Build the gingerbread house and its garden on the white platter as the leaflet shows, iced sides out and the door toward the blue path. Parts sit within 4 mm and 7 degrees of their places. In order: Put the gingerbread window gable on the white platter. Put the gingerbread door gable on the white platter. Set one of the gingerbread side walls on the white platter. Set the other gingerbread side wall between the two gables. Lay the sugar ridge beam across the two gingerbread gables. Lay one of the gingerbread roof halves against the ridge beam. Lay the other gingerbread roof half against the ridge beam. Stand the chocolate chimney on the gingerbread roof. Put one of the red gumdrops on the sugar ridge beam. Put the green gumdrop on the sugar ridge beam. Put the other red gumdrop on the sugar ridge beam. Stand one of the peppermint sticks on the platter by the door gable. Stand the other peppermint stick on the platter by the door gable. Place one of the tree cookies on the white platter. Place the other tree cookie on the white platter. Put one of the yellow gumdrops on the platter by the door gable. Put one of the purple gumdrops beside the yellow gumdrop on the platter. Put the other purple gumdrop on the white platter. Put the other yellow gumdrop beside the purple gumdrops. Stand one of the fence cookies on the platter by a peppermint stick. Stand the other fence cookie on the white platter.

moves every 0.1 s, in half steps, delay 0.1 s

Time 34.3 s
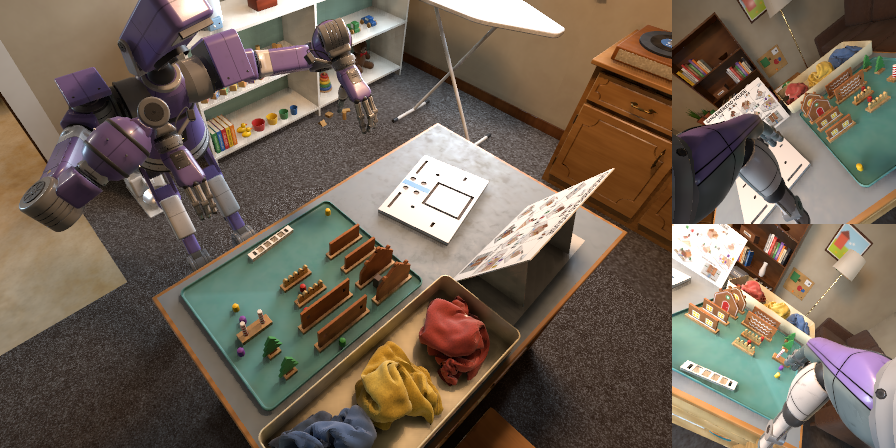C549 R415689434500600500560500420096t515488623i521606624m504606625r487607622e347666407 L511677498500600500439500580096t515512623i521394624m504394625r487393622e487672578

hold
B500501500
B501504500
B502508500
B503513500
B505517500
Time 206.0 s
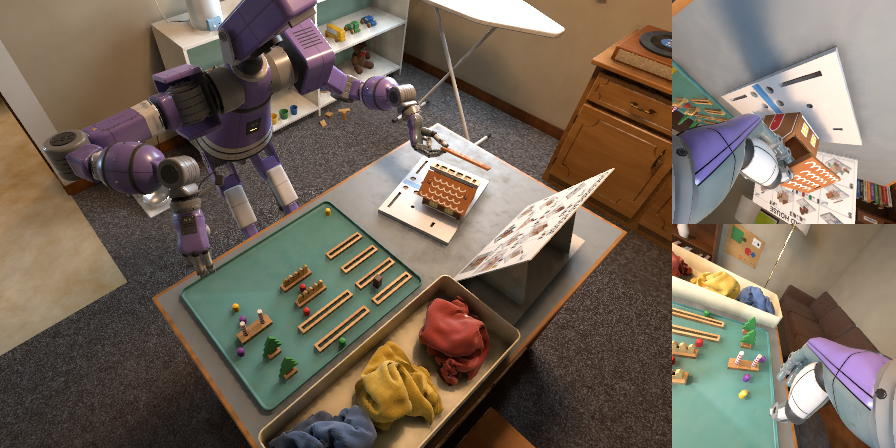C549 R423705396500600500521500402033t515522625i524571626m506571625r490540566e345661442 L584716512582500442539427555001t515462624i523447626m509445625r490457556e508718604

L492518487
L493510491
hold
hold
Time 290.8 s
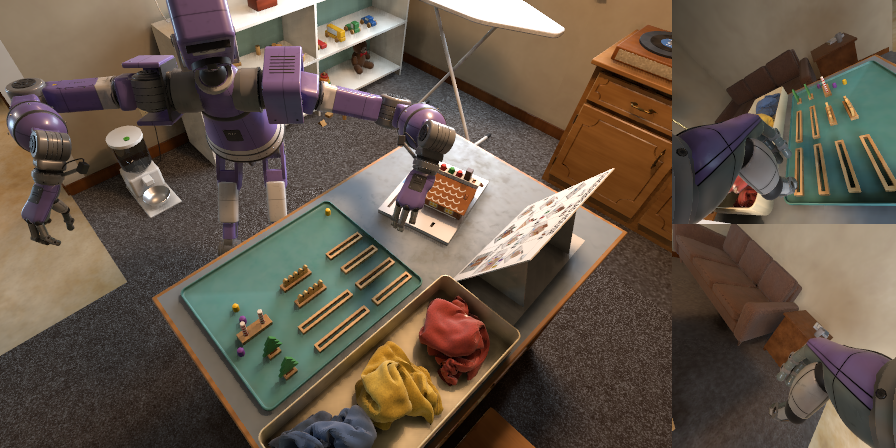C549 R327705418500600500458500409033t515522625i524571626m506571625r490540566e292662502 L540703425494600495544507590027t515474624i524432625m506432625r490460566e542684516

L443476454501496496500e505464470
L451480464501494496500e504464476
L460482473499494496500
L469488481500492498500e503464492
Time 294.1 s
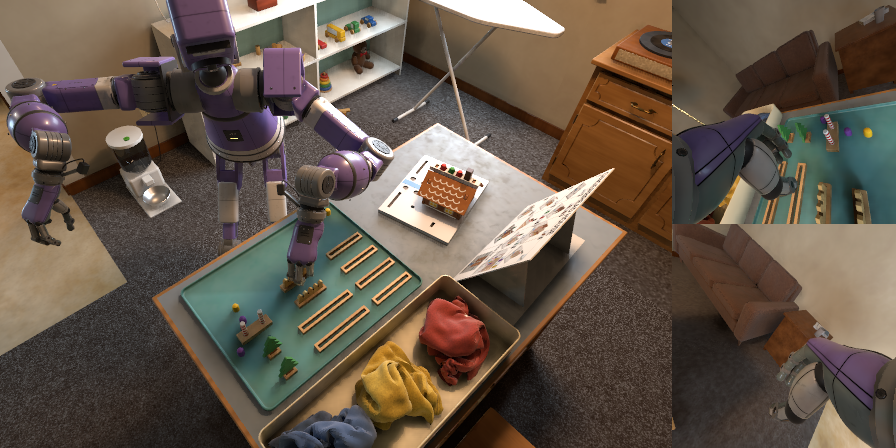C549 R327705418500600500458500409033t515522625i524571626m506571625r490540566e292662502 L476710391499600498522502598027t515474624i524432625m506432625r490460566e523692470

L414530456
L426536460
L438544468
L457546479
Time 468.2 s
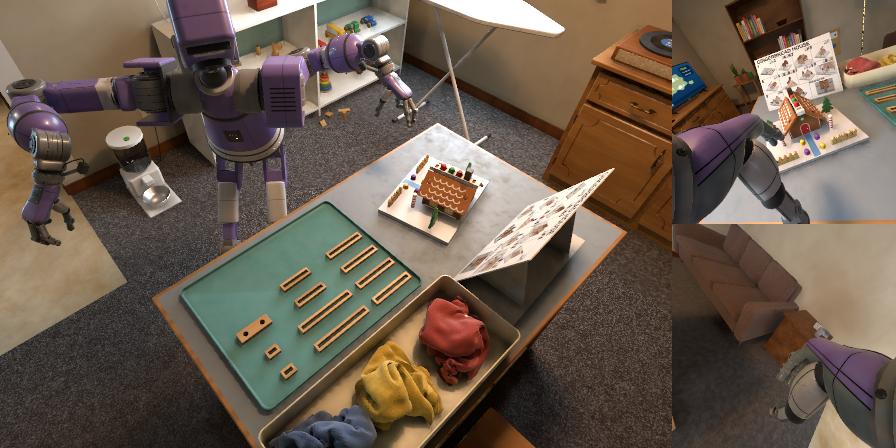C549 R327705418500600500458500409033t515522625i524571626m506571625r490540566e292663502 L547704536491597477414504551096t515512623i524394624m506394625r490460566e470687591

hold
hold
hold
hold
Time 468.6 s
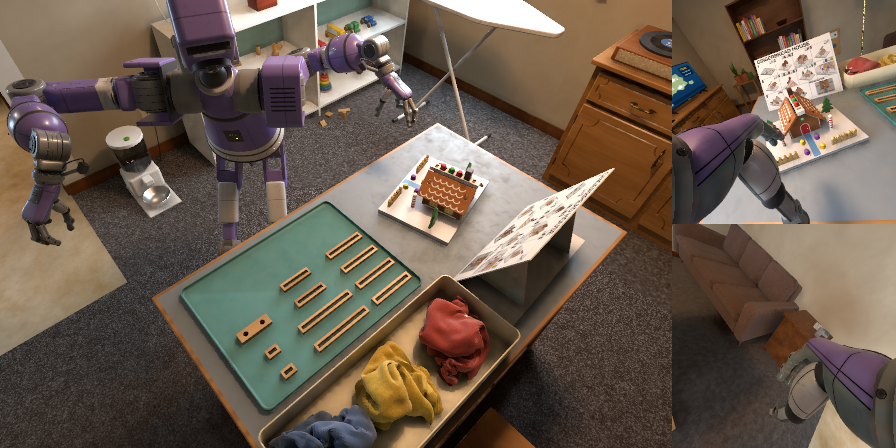C549 R327705418500600500458500409033t515522625i524571626m506571625r490540566e292663502 L547704536491597477414504551096t515512623i524394624m506394625r490460566e470687591

hold
hold
hold
hold
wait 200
done
